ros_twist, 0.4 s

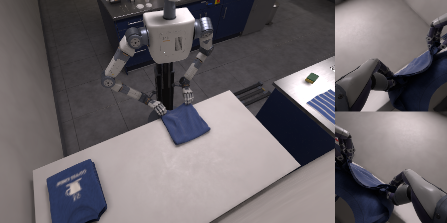R 289 -102 44, 69 47 -56, 46 31 83, 4, tips 16 38 124, 21 58 126, 4 57 125, -12 51 122, -27 53 109. L 248 91 44, 82 -14 -56, -55 10 -83, 0, tips 14 -39 125, 20 -53 126, 3 -51 126, -12 -47 121, -28 -49 110. Base. Camera 1082 -290 1183, -57 15 -81, 26 97 0

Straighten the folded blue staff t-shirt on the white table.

right_twist: {linear: {x: -0.012, y: -0.008, z: -0.012}, angular: {x: 0.00, y: 0.00, z: 0.00}}
right_gripper: {position: 0.000}
right_thumb: {thumb_x: 0.000, thumb_y: 0.000, thumb_z: 0.000}
right_index: {index_x: 0.000, index_y: 0.000, index_z: 0.000}
right_middle: {middle_x: 0.000, middle_y: 0.000, middle_z: 0.000}
right_ring: {ring_x: 0.000, ring_y: 0.000, ring_z: 0.000}
right_little: {little_x: 0.000, little_y: 0.000, little_z: 0.000}
left_twist: {linear: {x: -0.012, y: -0.001, z: -0.009}, angular: {x: 0.00, y: 0.00, z: 0.00}}
left_gripper: {position: 0.000}
left_thumb: {thumb_x: 0.000, thumb_y: 0.000, thumb_z: 0.000}
left_index: {index_x: 0.000, index_y: 0.000, index_z: 0.000}
left_middle: {middle_x: 0.000, middle_y: 0.000, middle_z: 0.000}
left_ring: {ring_x: 0.000, ring_y: 0.000, ring_z: 0.000}
left_little: {little_x: 0.000, little_y: 0.000, little_z: 0.000}
cmd_vel: {linear: {x: 0.000, y: 0.000}, angular: {z: 0.000}}
